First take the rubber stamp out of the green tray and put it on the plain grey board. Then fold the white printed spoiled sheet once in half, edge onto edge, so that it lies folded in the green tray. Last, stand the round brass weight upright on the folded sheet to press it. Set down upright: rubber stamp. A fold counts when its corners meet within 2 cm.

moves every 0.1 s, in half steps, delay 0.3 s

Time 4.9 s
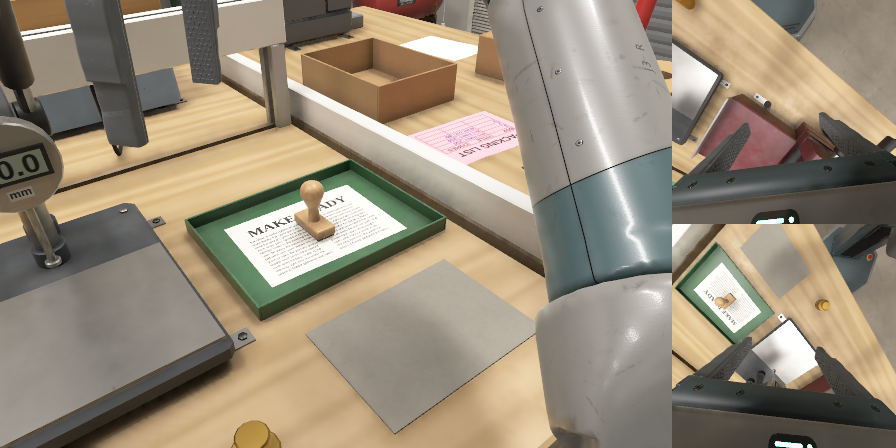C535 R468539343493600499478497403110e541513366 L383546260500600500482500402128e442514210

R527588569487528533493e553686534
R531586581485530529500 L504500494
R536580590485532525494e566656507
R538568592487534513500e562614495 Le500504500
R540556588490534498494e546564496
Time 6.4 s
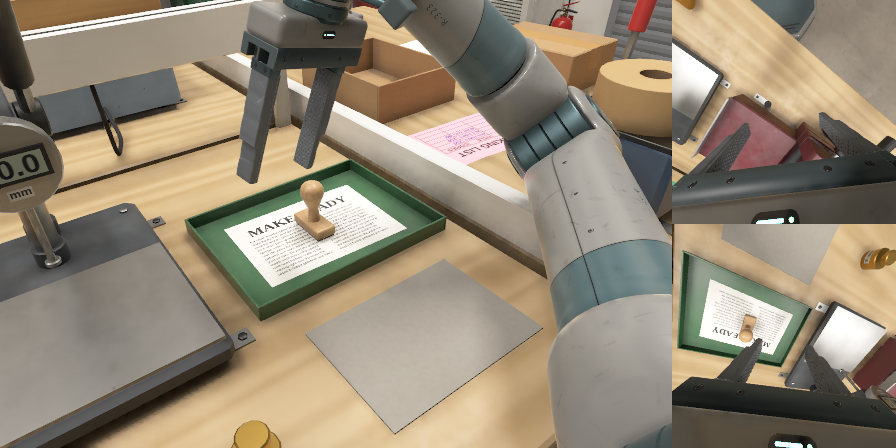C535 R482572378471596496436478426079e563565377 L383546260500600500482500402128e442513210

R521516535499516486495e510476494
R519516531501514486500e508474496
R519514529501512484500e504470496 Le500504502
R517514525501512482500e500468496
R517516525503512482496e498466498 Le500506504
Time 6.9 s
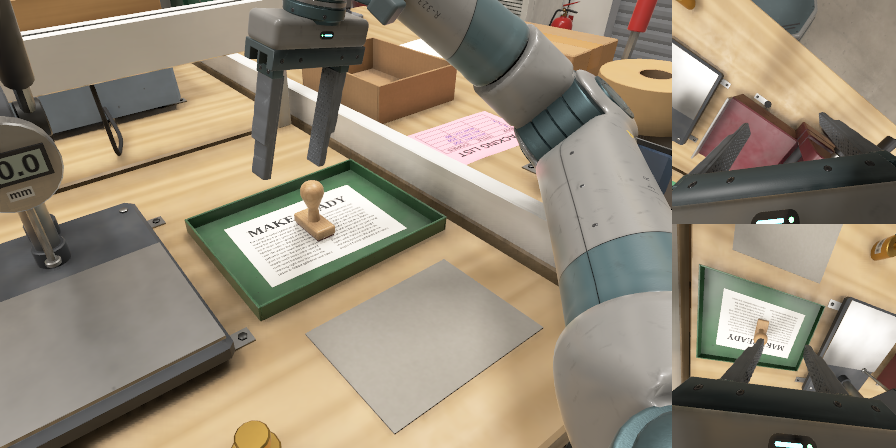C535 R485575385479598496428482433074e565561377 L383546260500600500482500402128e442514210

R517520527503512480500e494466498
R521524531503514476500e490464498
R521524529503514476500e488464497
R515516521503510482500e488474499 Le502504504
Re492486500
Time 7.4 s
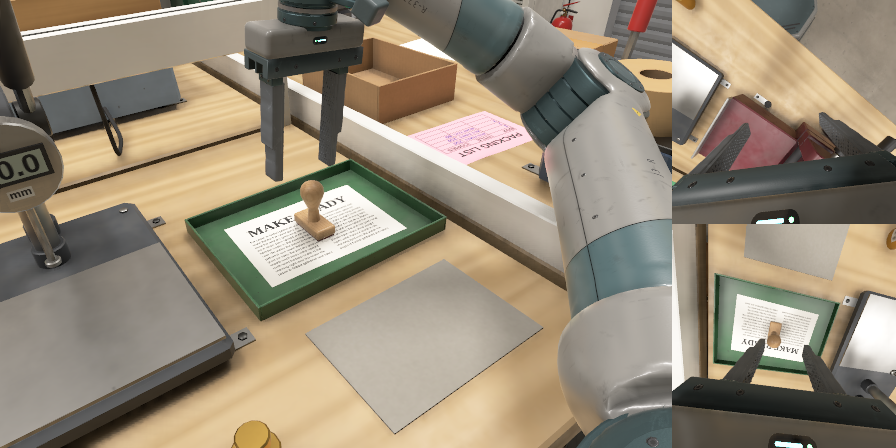C535 R488578390491600498421492439070e566555376 L383546260500600500482500402128e442514210

R504502502
R504498498
hold
hold
hold
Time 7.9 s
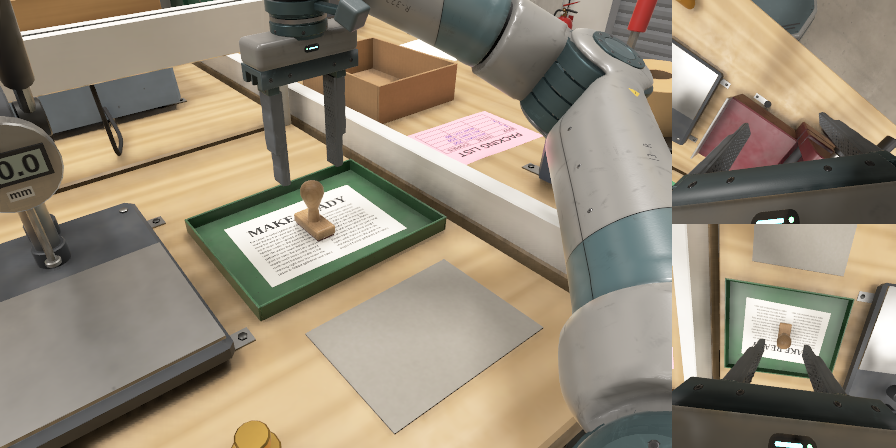C535 R490581394500600500418500443070e565550376 L383546260500600500482500402128e442515211

hold
R502496496
R504496494
hold
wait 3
R502518498500500500494e508490496
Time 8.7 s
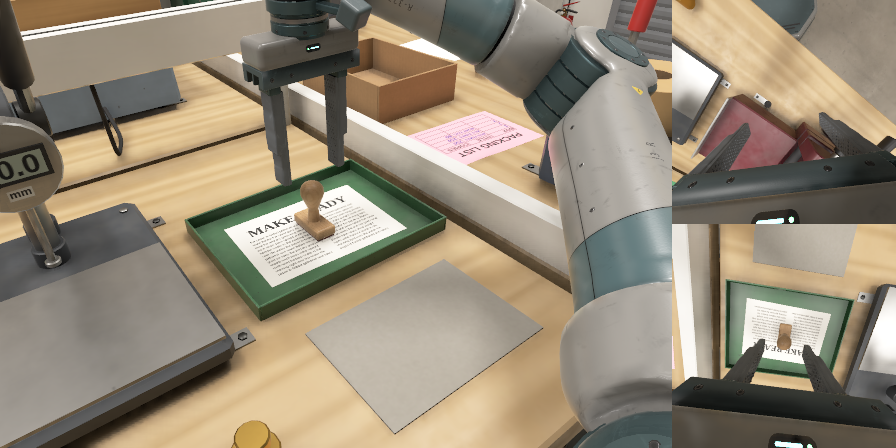C535 R490581393500600500418500443070e565549375 L383546260500600500482500402128e443515211

R502540496500500500486e522472489
R502560496e533452481
R502570496500500500496e531454481
R502564496 Le498498496
R502552496
R502532498
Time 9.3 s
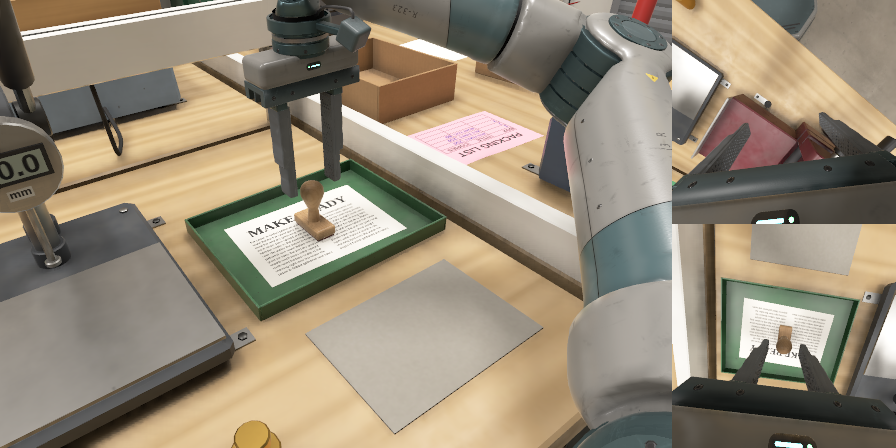C535 R490589393501600500418500443052e570544373 L383546260500600500482500402128e443515211

hold
hold
R502498498500500500460
R502498496500500500460
R502496496500500500470
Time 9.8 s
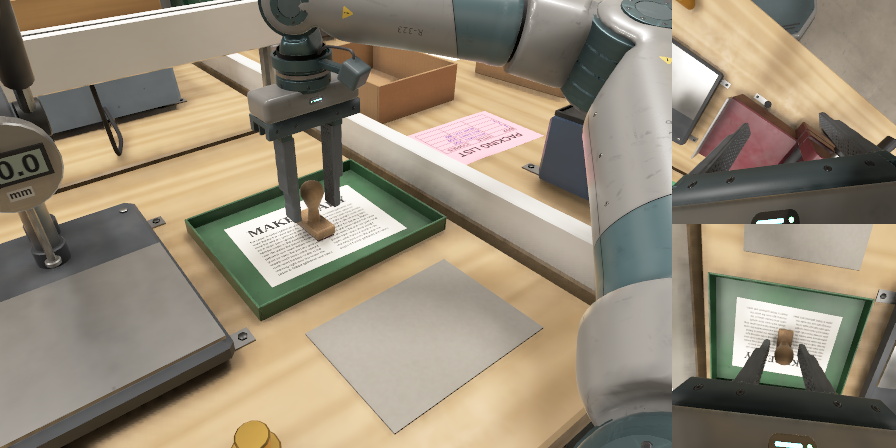C535 R490596393501600500418500443052e572541372 L383546260500600500482500402128e442514210

hold
R502498498
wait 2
R502474498
R504448494e496474494
R517422473e511438476
R532414445502500500500e534412459 Le500504502
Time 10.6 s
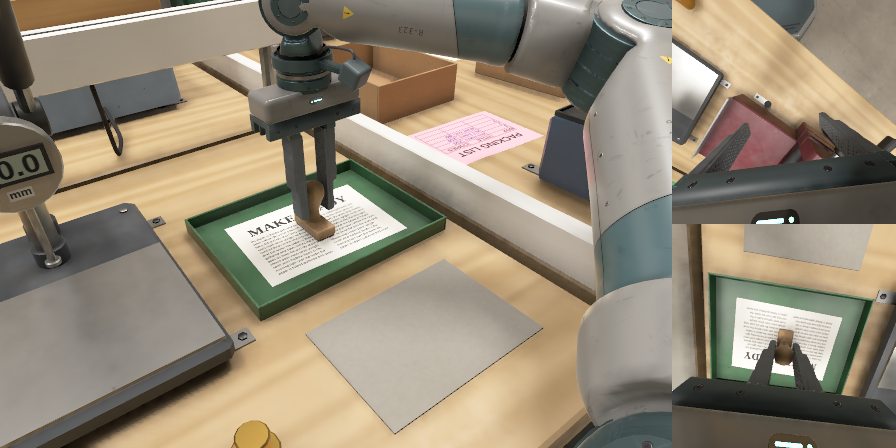C535 R490596393501600500418500443030e572541372 L383546260500600500482500402128e442514210

R552432410e558418448
R567458385e579438443 Le496492490
R578482369 L506500494
R584494365
R584498362
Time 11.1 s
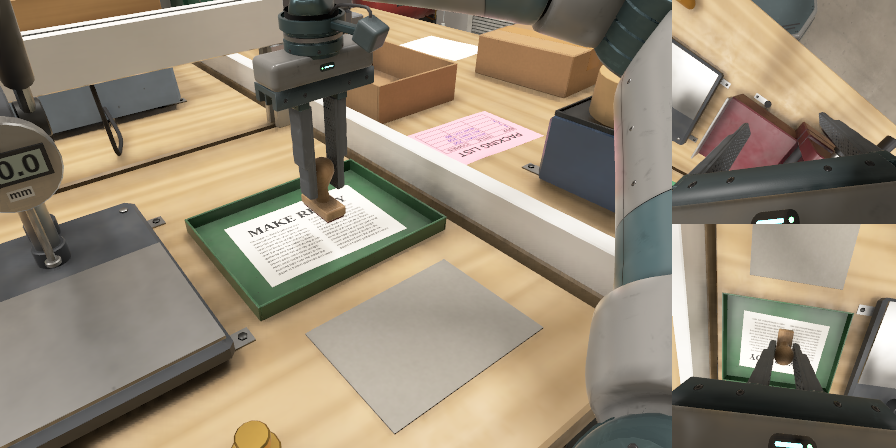C535 R495583385501600501418501443030e576530367 L383546260500600500482500402128e442515211

R586502362
R582510363
R578522373
R560538403e555522468
R541552434
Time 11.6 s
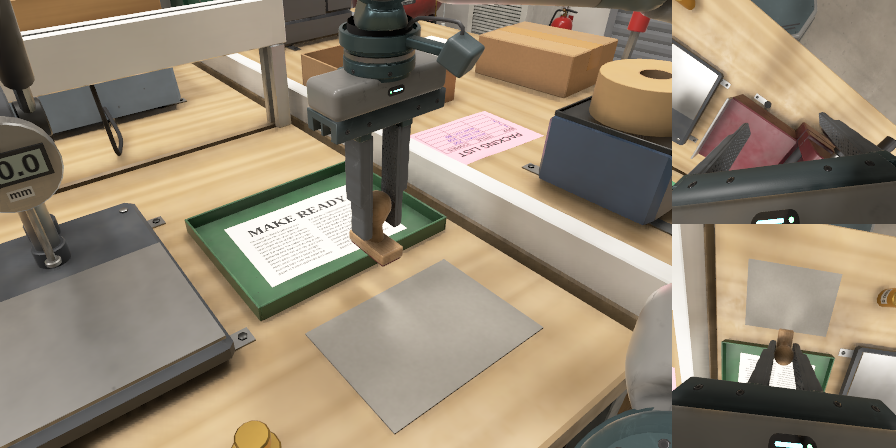C535 R512583357500600501418501443030e597523353 L383546260500600500482500402128e442515211

R522544465
R509528484
hold
hold
hold
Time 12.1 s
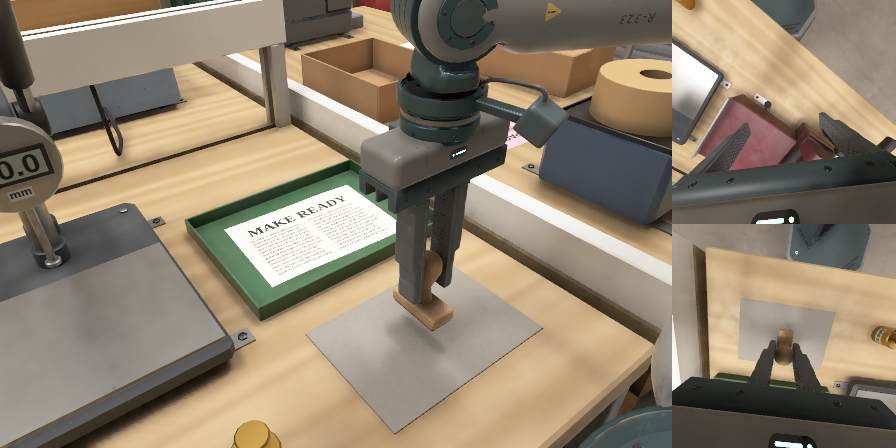C535 R520590345500600500418501443030e605526348 L383546260500600500482500402128e442515211

hold
R502512498
R502526498
R502532498
R502530498500500500531
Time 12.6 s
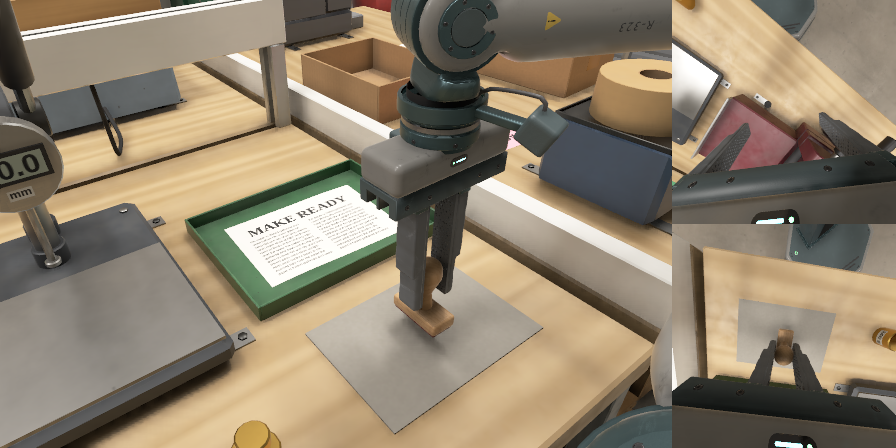C535 R520591344500600500418500443030e605527348 L383546260500600500482500402128e442515211

R500520498
hold
hold
hold
hold
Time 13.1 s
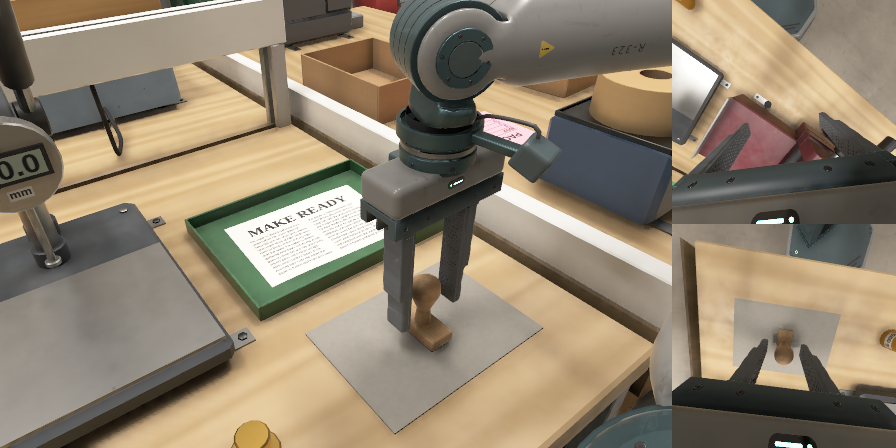C535 R520596344500600500418500443060e605528349 L383546260500600500482500402128e442515211

R502474498
R502446498500500500503
R498410506
R491392514500500500505e484466495
R481412531 Le498496494
R470446547500500500506
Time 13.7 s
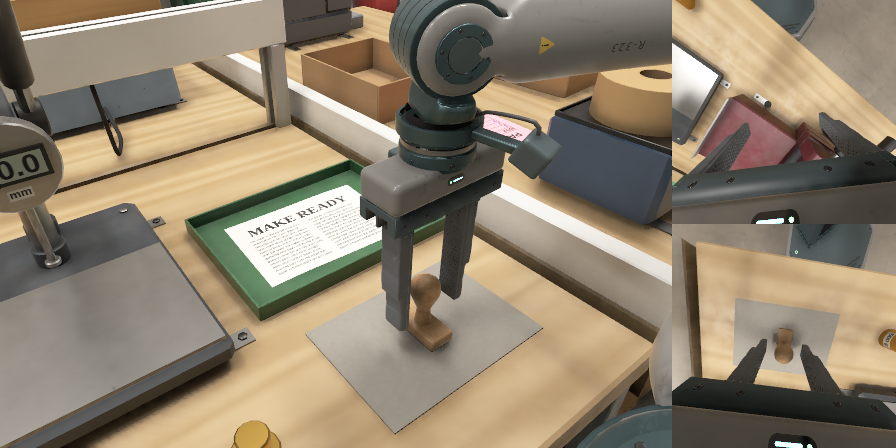C535 R520594344501600500418500443063e605528349 L383546260500600500482500402128e442515211

R463478560
R461494566500502500506
R461500568
R461504566502502502505
R459504566
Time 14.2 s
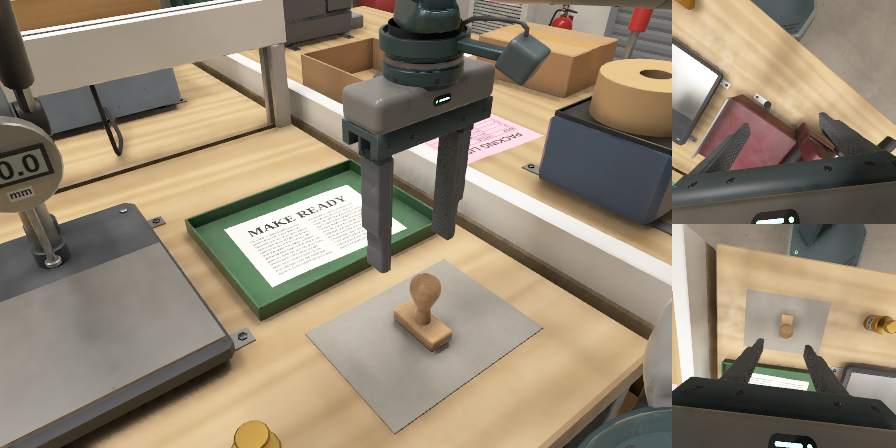C535 R515580352501600500418500443081e598524352 L383546260500600500482500402128e442514210

R459506566502502500506
R459506568
R459506568502502500505
R461506568
R459508570502502502510
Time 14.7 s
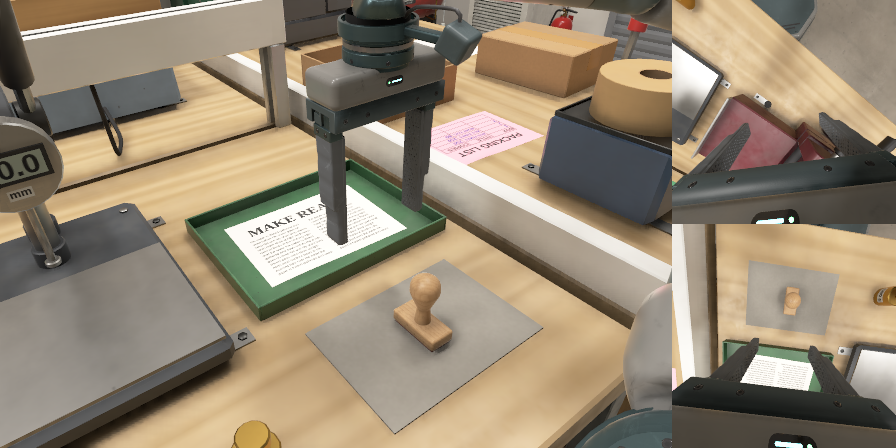C535 R508581364500600500417500444092e592526357 L383546260500600500482500402128e442514210

R450520584
R440536599502502500503e426536545
R440566597 Le500504502
R448590582502502500500
R466594555
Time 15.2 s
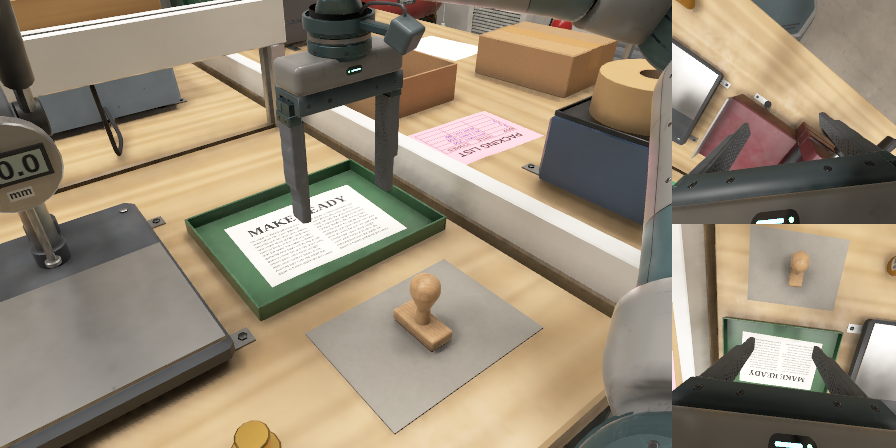C535 R500583378500600500416500445107e582530364 L383546260500600500482500402128e442514210

R483582529
R493560512
R498542502
hold
hold
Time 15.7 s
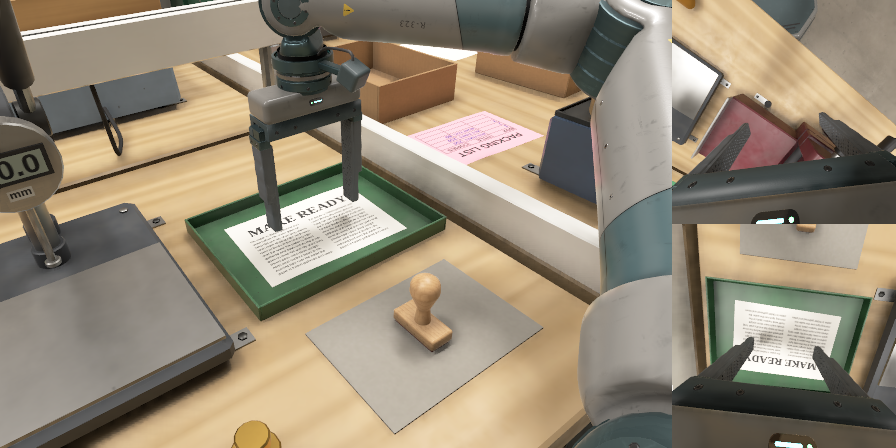C535 R490598393501600499416500446110e572537371 L383546261500600500482500402128e442514210

hold
hold
R502498498
hold
R500498498
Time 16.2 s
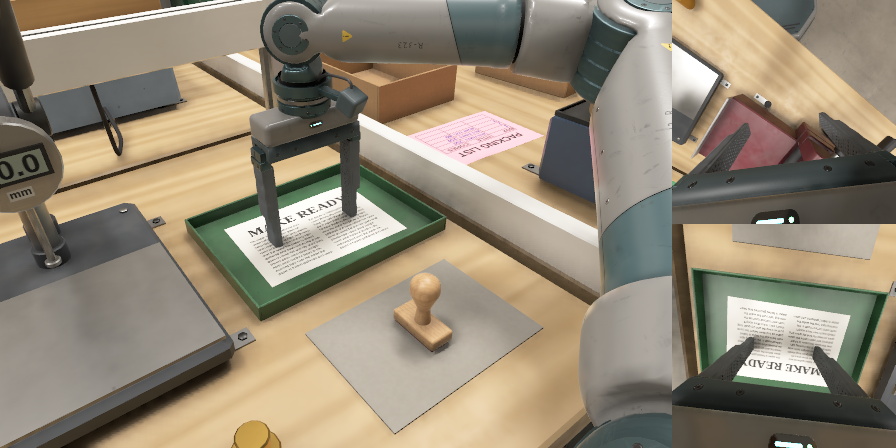C535 R490603394500600500416500446110e572538371 L383546260500600500482500402128e442514210

R494498494
R487498487500498500500
R481498483500496500500
R479498481500494500500
R479498481
R477498481
R477498481500498500500
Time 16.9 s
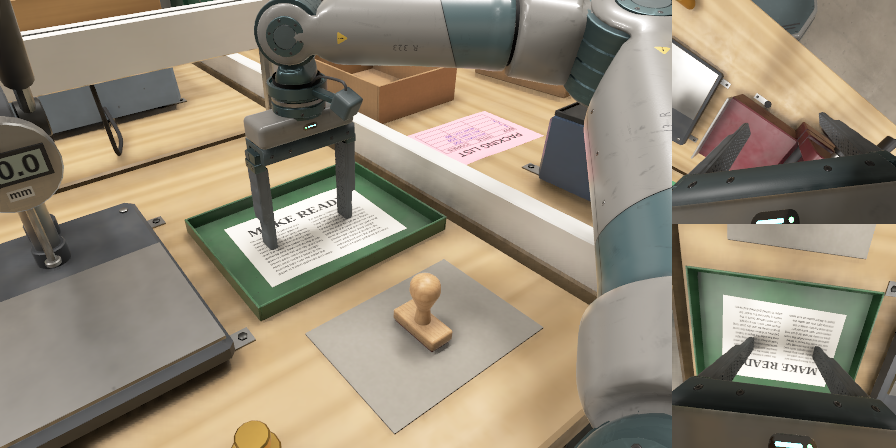C535 R488603392500600500416500445110e571539372 L383546260500600500482500402128e442514210

R479496483
R485498485
hold
hold
hold
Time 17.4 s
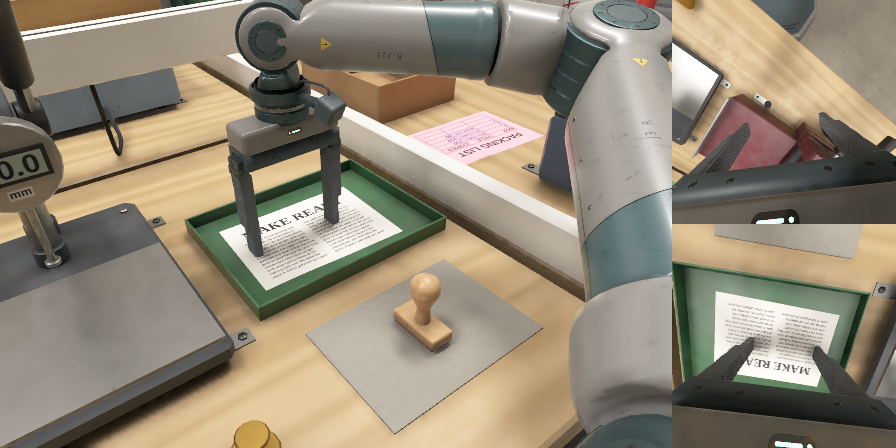C535 R483603389500600500418500443110e567542374 L383546261500600500482500402128e442514210

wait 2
R498500496
R494500494500498500500
R488500489500496500500
R483498485500494500500
R481498483500492500500
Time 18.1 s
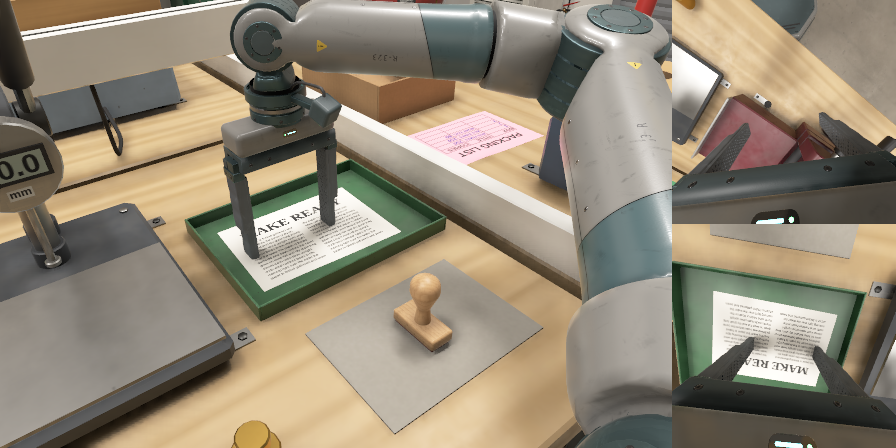C535 R482603388500600500418500443109e566543374 L383546260500600500482500402128e442514210

R479498483
R481498483
R487498487
hold
hold
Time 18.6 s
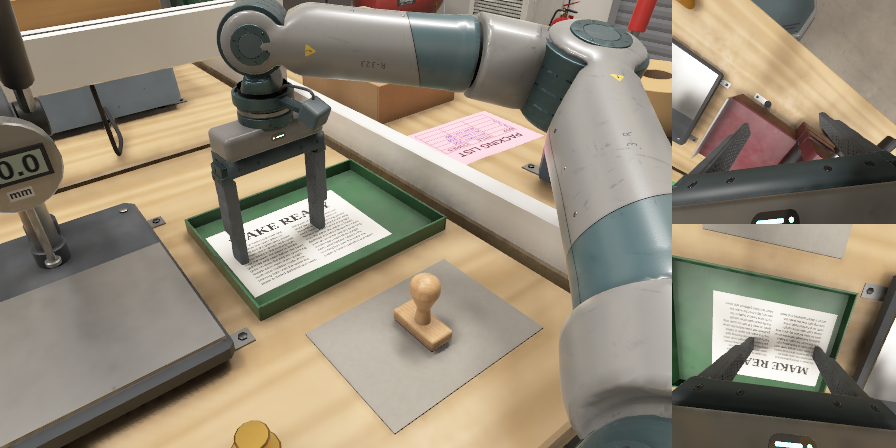C535 R479603386500600500420500440110e563547376 L383546260500600500482500402128e442514210

hold
hold
R504476494500500500497e490502502
R505452486498500498493e488486499
R508420464496502496500e490446492 Le500502502
R511402440494502496497e497396476
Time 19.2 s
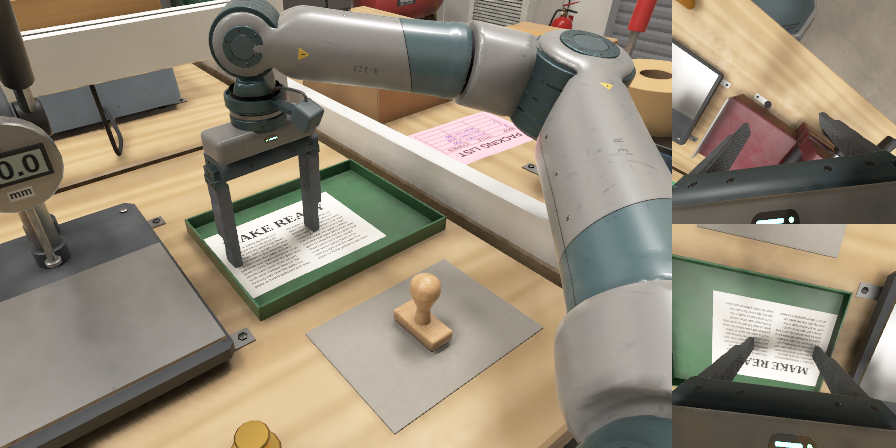C535 R477603385500600500420500440110e561550376 L383546260500600500482500402128e442514210

R511414422494502496500e504370464 Le498496496
R510438412494502496497e506386464
R508462410494502496500e501422472 Le498496494
R508476412492502498497e499454482
R510482414 Le498498496
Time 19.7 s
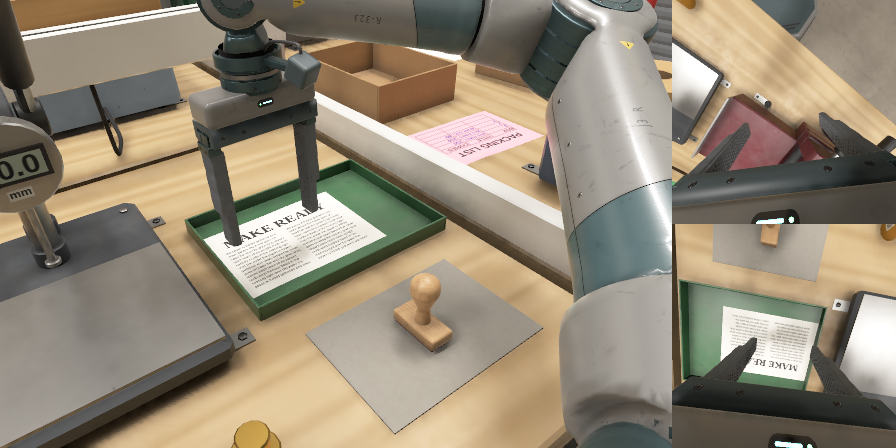C535 R479589375503600497419501441097e561532372 L383546260500600500482500402128e442515211

R510484412494502498497
R510486410494502498500
R510486410494502496497
R510488410
R510486412494500496497
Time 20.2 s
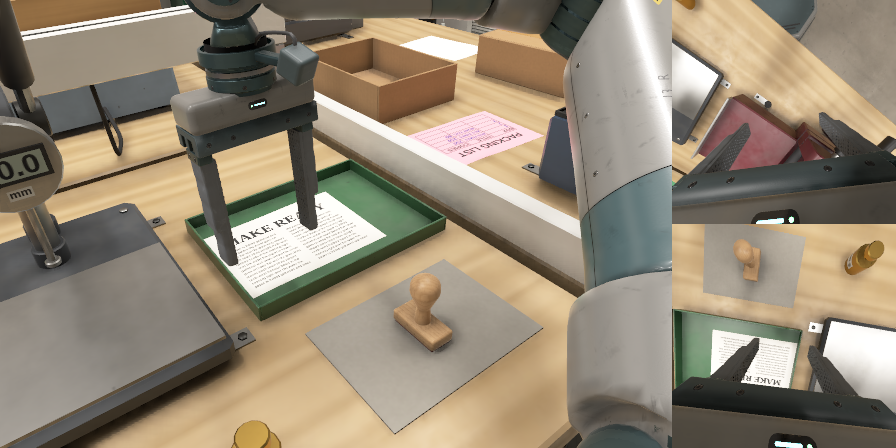C535 R480585360505600494419500442091e562525369 L383546261500600500482500402128e442514211

R510486412494502496500
R510486412492502496500
R506490410e485466485
R504494410494500498495e481462483 Le500504502
R504496412e477458481
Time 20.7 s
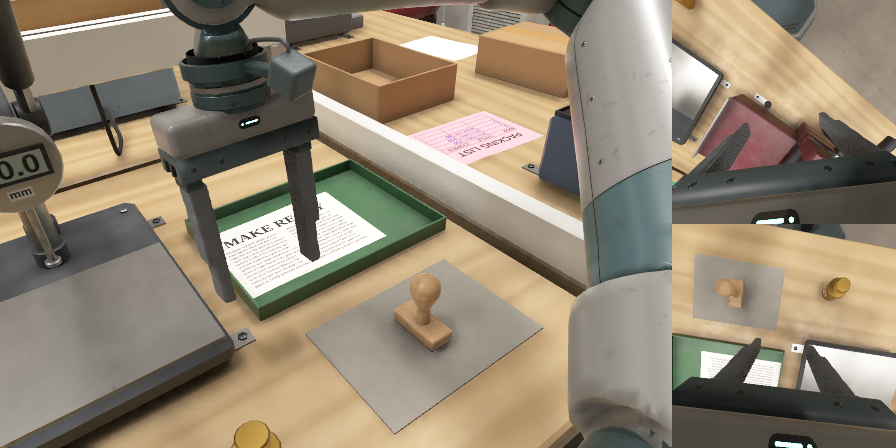C535 R482583342508599491418501443085e559518367 L383546260500600500482500402128e442514210

R502498408494502498500e473456479
R497502392
R491508376
R489512379498500500500
R490512397
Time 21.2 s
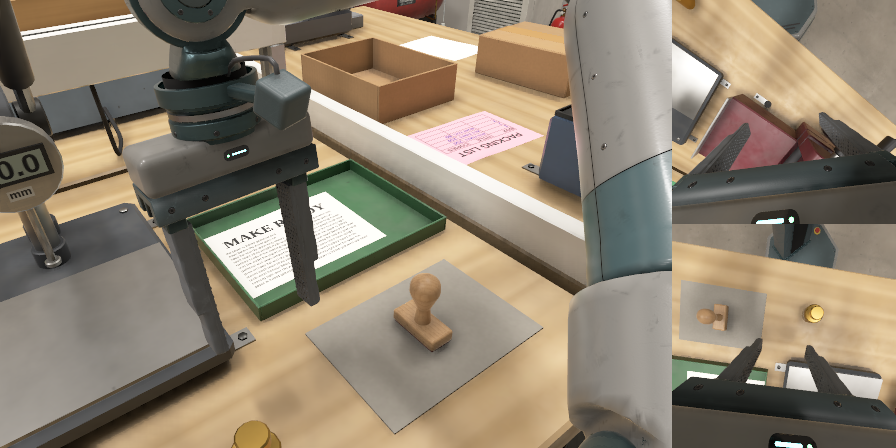C535 R482582327509599488418501443080e556511363 L383546260500600500482500402128e442514210

R493508432
hold
hold
R500500494
hold
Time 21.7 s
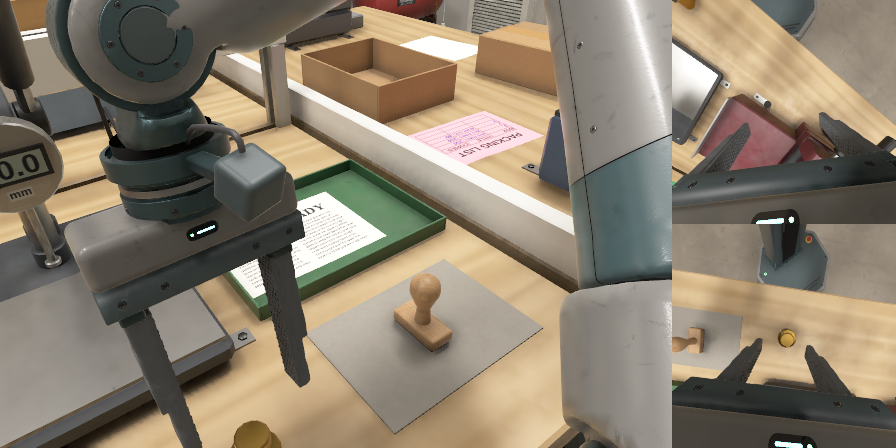C535 R480584308510599488418501443080e546499356 L383546260500600500482500402128e443515211

hold
hold
hold
R504520496500500500492
R504544492500500500484
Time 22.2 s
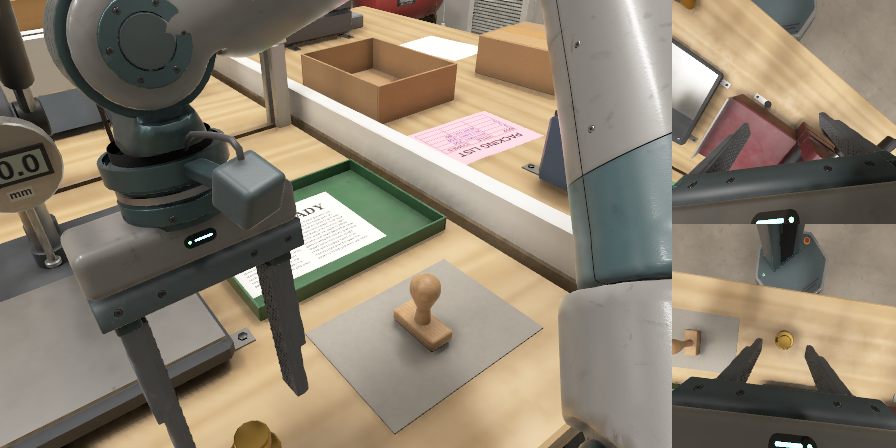C535 R480585307509599487418501443080e546499356 L383546260500600500482500402128e443515211

R506570490e472512511
R507580488500500500497 Le498498494
R506574490
R506558490
R506536492
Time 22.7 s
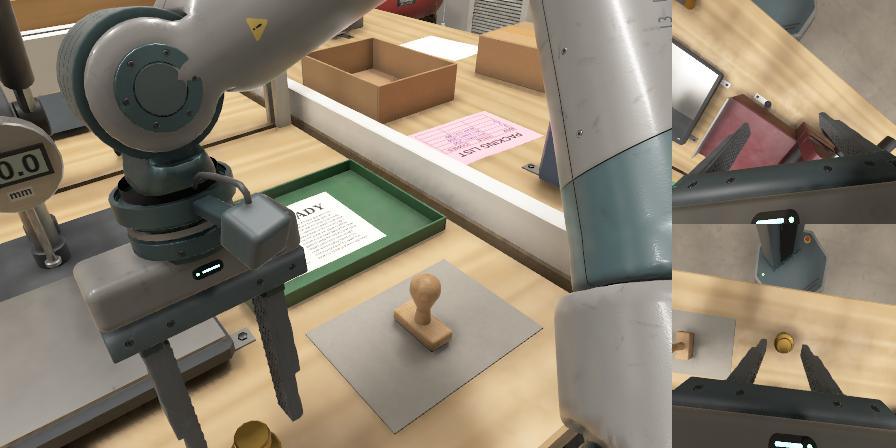C535 R480592306510599487418501443060e544500357 L383546260500600500482500402128e443515211

hold
hold
R502500498500500502465
hold
hold
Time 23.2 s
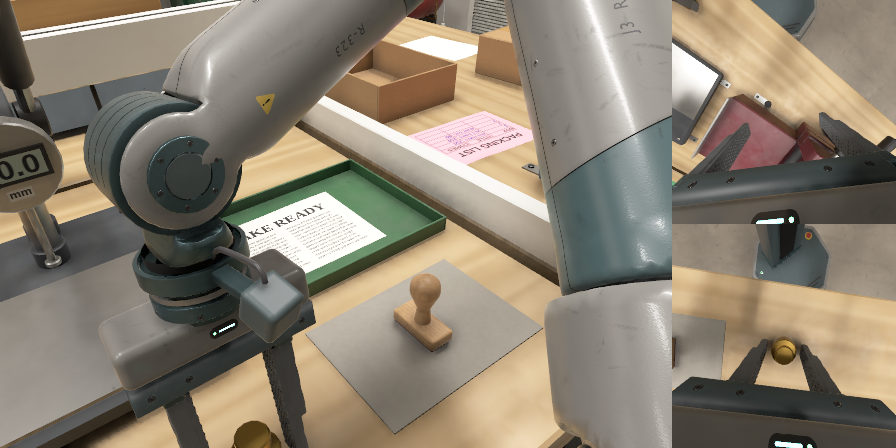C535 R481601305510599487418501443060e539502358 L383546261500600500482500402128e442514211

hold
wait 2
R502474502
R504448510
R510420536
R519404563
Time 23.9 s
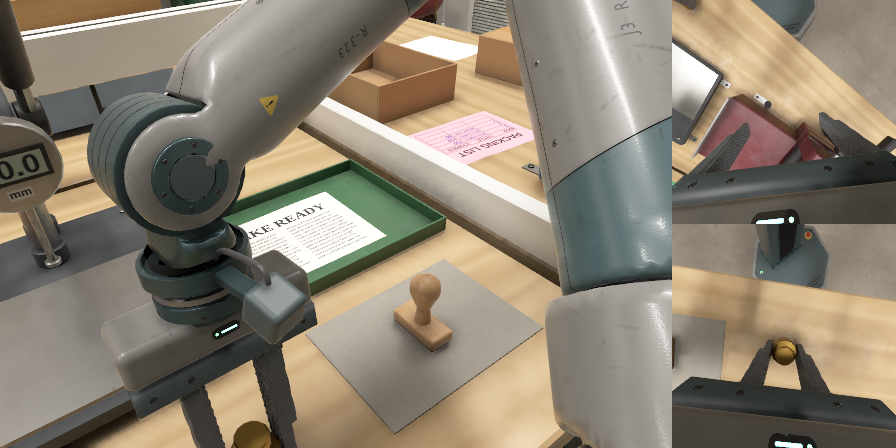C535 R481601305509599487418500443041e539502359 L383546260500600500482500402128e442514211

R527424581
R528450587e571554525
R528478587e557558524
R526488585
R526492583
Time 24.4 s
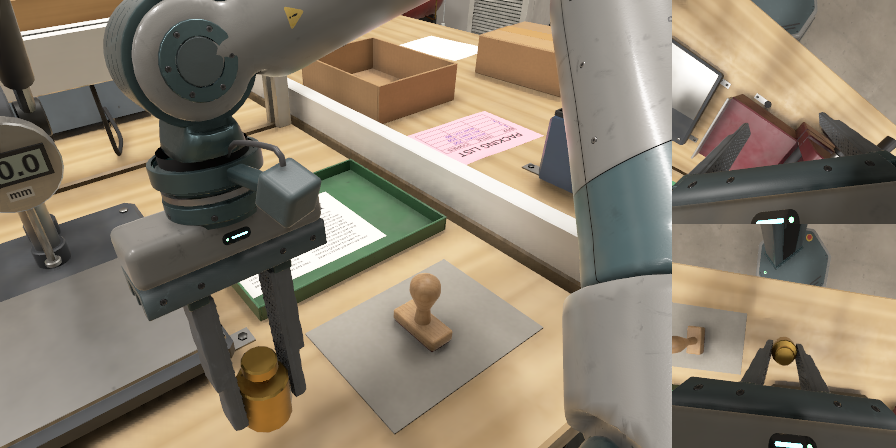C535 R484588314508599486417499444041e551506361 L383546260500600500482500402128e442514211

R526494585
R526496585e541552516
R528496585e538544510
R528494585e536536506
R528494585e534528501
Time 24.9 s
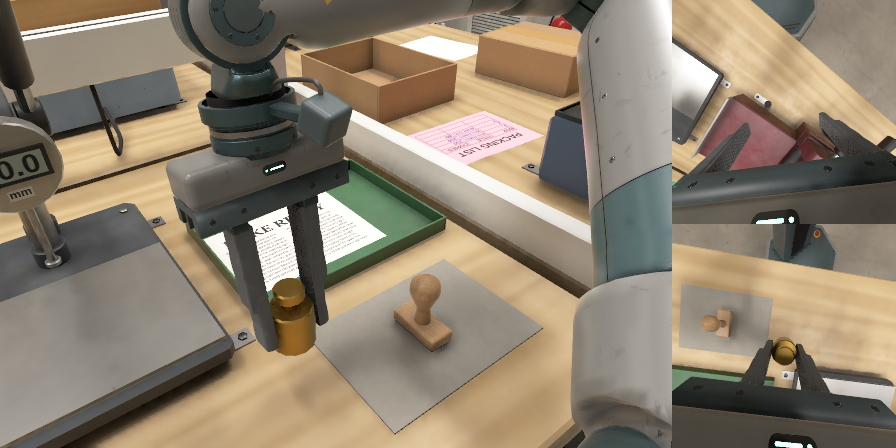C535 R488586331508599486418499443041e563519366 L383546261500600500482500402128e443515211

R526494585e532522499
R526496585e528516497
R528494585e526512495
R528494585e522508495 Le498500498
R528494585e520506495
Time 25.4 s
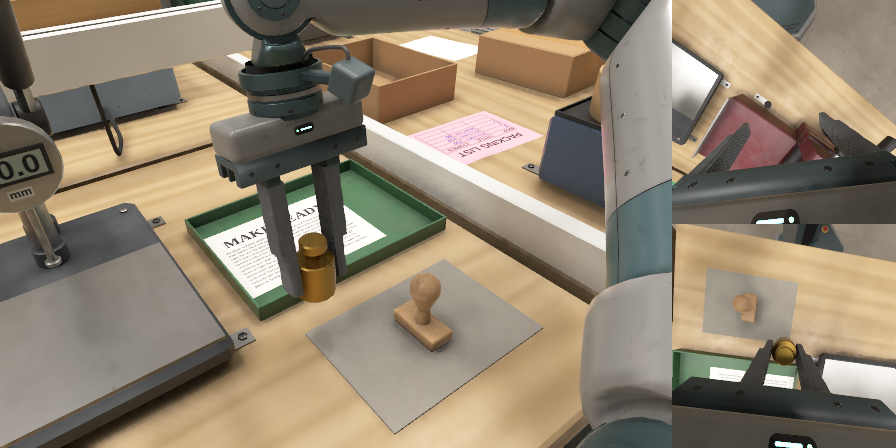C535 R493586348509599486418499443041e571526367 L383546261500600500482500402128e442514211

R528494585
R528494585
R528494587e508502496
R528494585e504480490 Le500502500
R526494585e501472488
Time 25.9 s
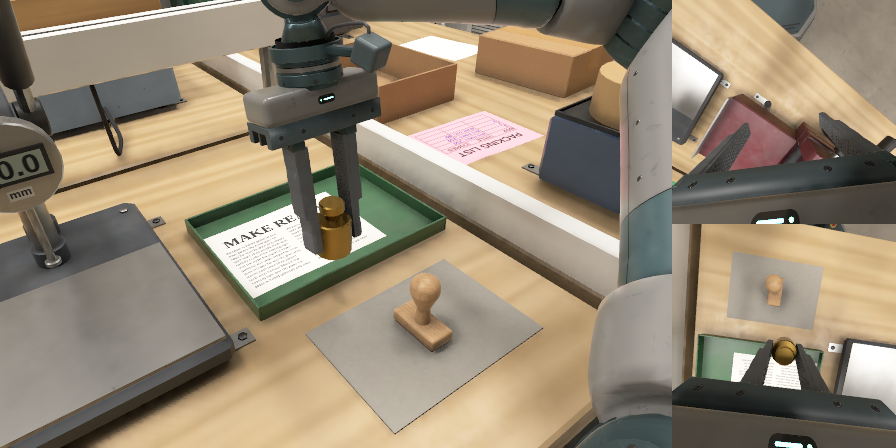C535 R498586364509599486418499443041e576528366 L383546260500600500482500402128e442514210

R526494585e496478492
R528492585 Le500500498
R528494585
R528496587
R534510600
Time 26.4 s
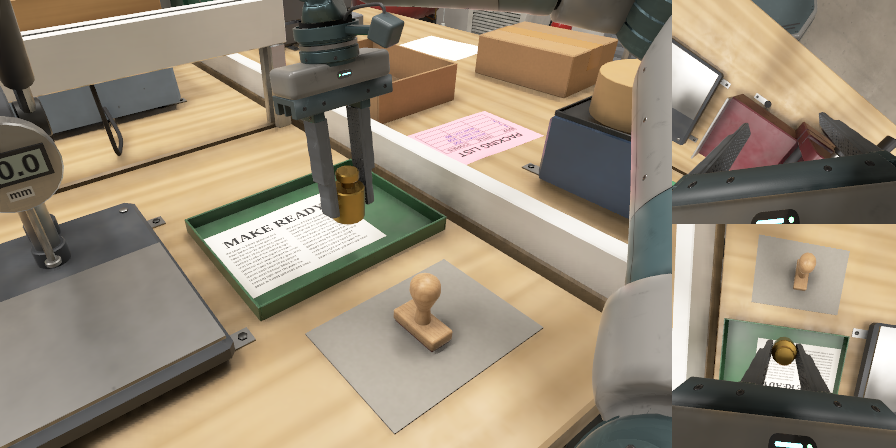C535 R503586383509599486418499443041e578525364 L383546260500600500482500402128e442515211

R539524612
R538544598
R531552571
R520542539
hold
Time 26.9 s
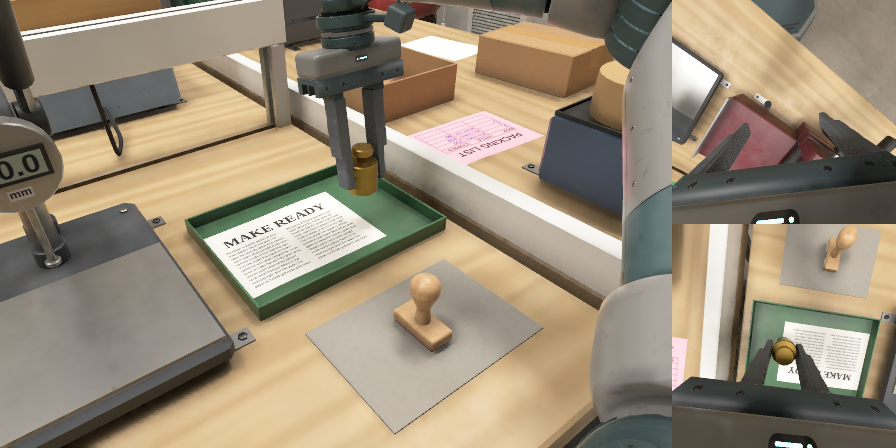C535 R508589400508599486418499443041e576528366 L383546260500600500482500402128e442514210

hold
hold
hold
hold
R502506498
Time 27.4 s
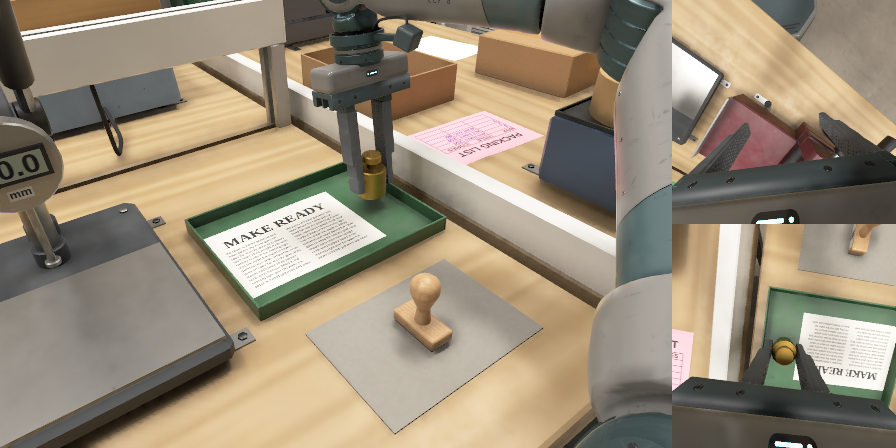C535 R511596407509599487418500443041e576531367 L383546260500600500482500402128e442514210

R502518496
R502524496
R500526496500500500510
R502516498500500500509
hold
hold
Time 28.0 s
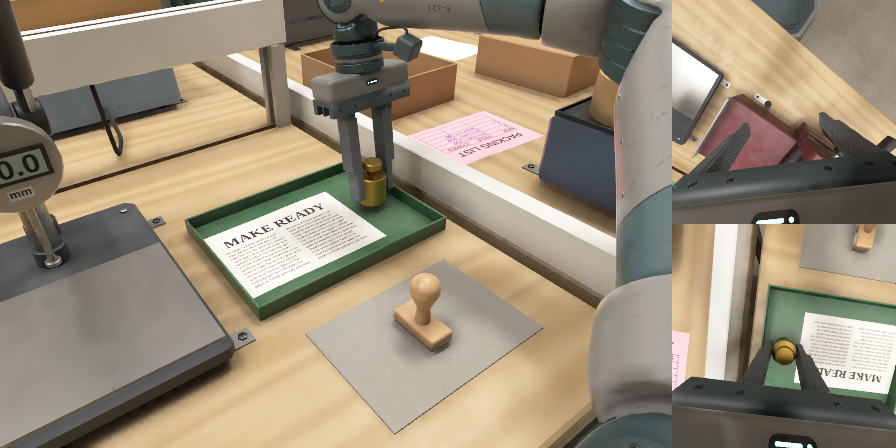C535 R511599407509599487418500443042e576532368 L383546261500600500482500402128e442514210

hold
hold
hold
R498472500
R494446504502500500505
R482416507504500502500
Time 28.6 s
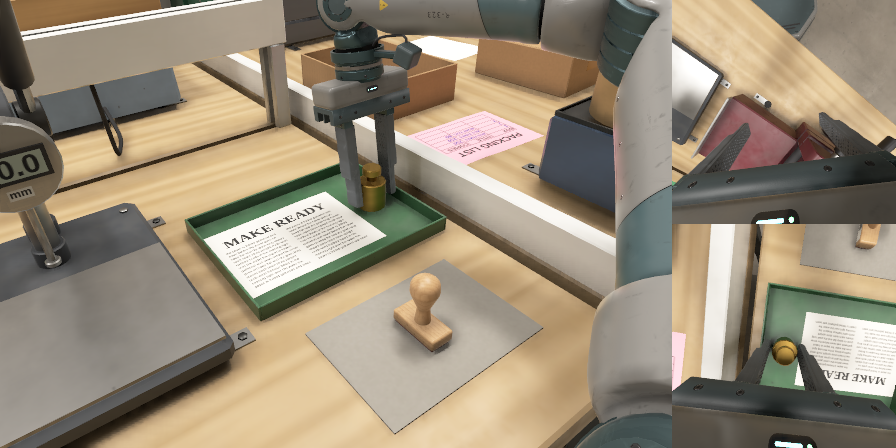C535 R511601407509599487418500443050e576533368 L383546260500600500482500402128e442514210

R464404506506500504513
R430426501514500511500
R402466494521500515500
R404524488521500515500
R426568489515500513500
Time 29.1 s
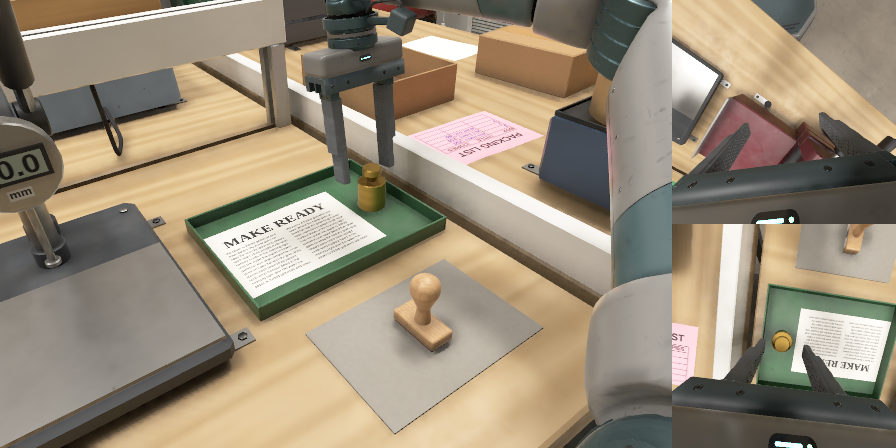C535 R508589409508599489418500443068e574531368 L383546260500600500482500402128e442514210

R458586490
R482582493
R494564494
R500546494
hold
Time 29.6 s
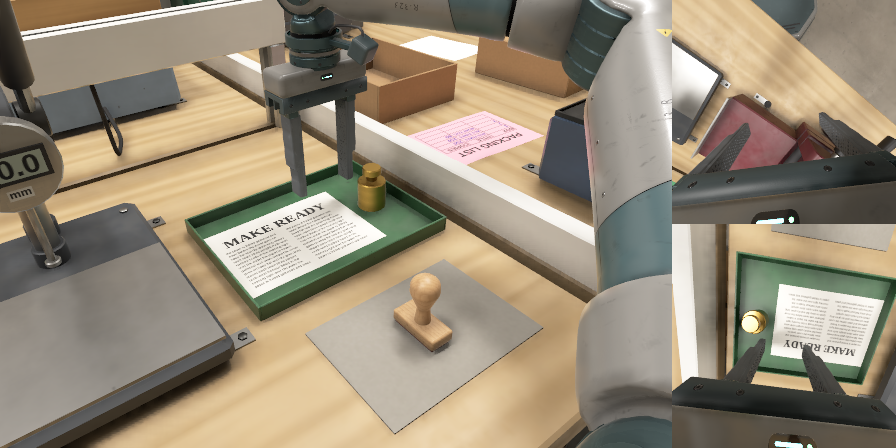C535 R493596408501600499418500443068e570534371 L383546261500600500482500402128e442514210

hold
R502502498
hold
hold
R502500498502500500496
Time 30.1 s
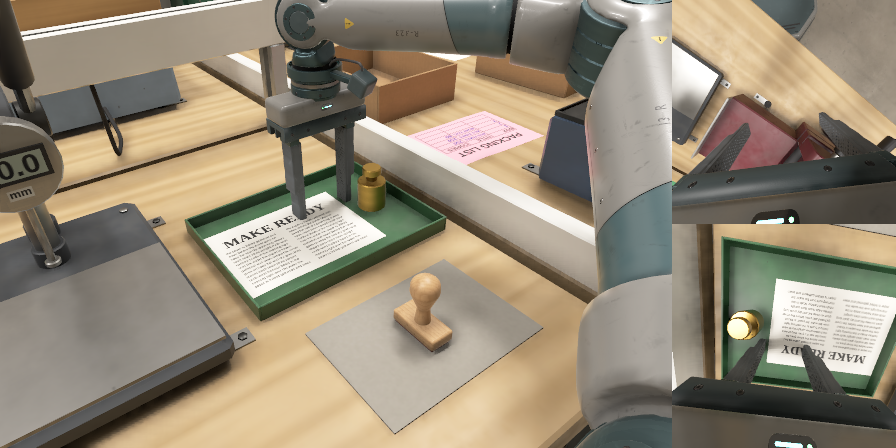C535 R493604407500600499418499443068e570536371 L383546260500600500482500402128e442514210

hold
hold
hold
hold
R502500498500500500494
hold
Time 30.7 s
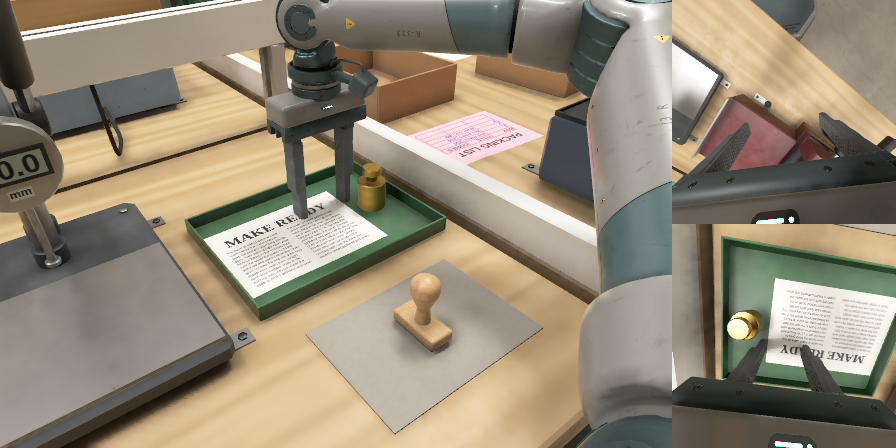C535 R493604407499600500418499443065e571536371 L383546260500600500482500402128e442514210

R502500498500500500497
hold
R502500498500500500496
hold
R502500498500500500494
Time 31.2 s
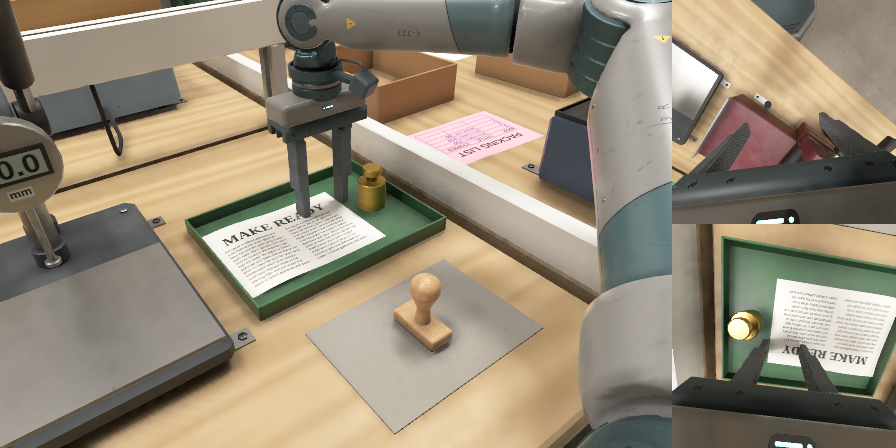C535 R493604407499600500418499443056e571536371 L383546260500600500482500402128e442514210

hold
R502500498500500498494
hold
R502500498500500500497
hold
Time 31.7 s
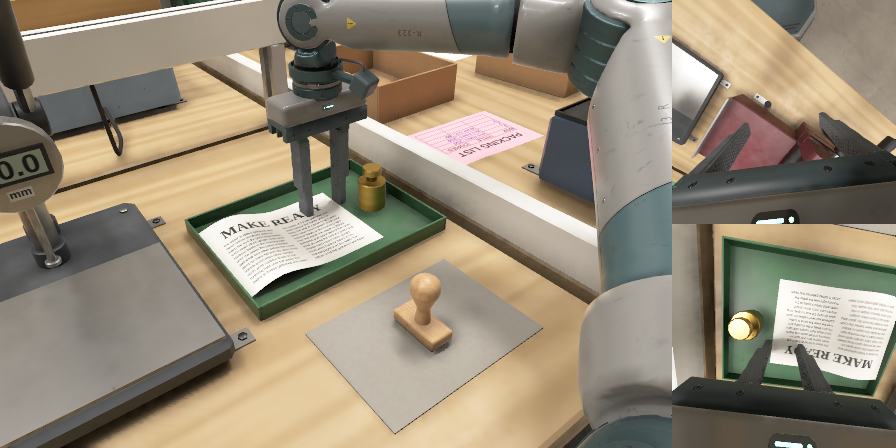C535 R493604407499600500418499443041e571536371 L383546260500600500482500402128e442514210

R502500498500500500496
hold
hold
hold
hold
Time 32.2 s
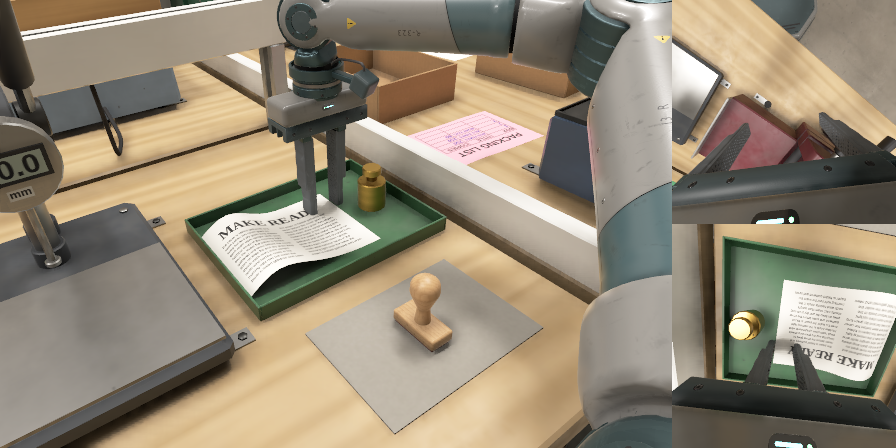C535 R493604407499600500418499443034e571536371 L383546260500600500482500402128e442514210

hold
hold
hold
hold
hold
hold
hold
R502500498
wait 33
R502496498502500500508
R500490496502500498536
R496488494
R492486490500500498509
R490490490500500500500
hold
